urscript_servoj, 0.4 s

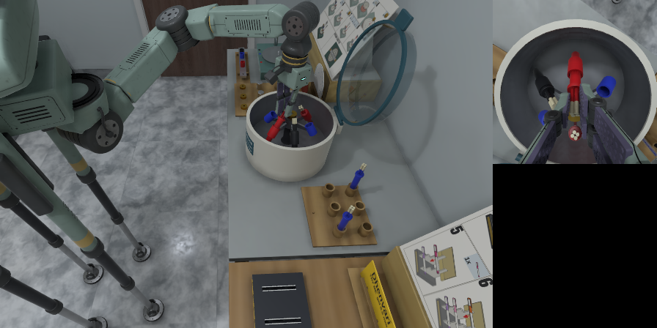R joints -41 105 76 91 71 103 113, 734 -63 196, -4 -2 -100, -22 97 -1, 12. Torso joints 609. Base. Camera 373 -624 732, 25 59 -77, 92 -38 1
servoj([-0.7173, 1.8362, 1.3288, 1.5811, 1.2470, 1.8062, 1.9780])
rq_move(229)
set_torso([0.609])
set_base([0.000, 0.000, 0.0000])

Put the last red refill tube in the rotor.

servoj([-0.7437, 1.8056, 1.3433, 1.6680, 1.2568, 1.7716, 1.9299])
rq_move(238)
set_base([0.000, 0.000, -0.0001])
